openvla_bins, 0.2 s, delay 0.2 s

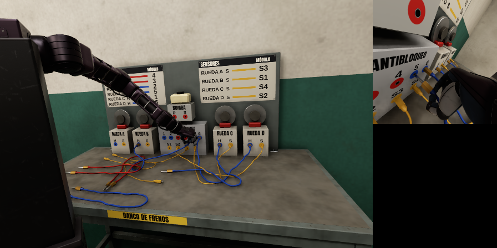R 22 98 1062, 17 84 51, 98 -19 -2, 1, tips 15 28 91, 16 46 92, 5 38 52, -8 36 47, -18 35 43. Base. Camera 423, -7 -97 -22

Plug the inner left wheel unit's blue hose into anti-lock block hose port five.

128 128 129 128 128 128 0 128 128 128 128 128 128 128 128 128 128 128 128 128 128 128 128 128 128
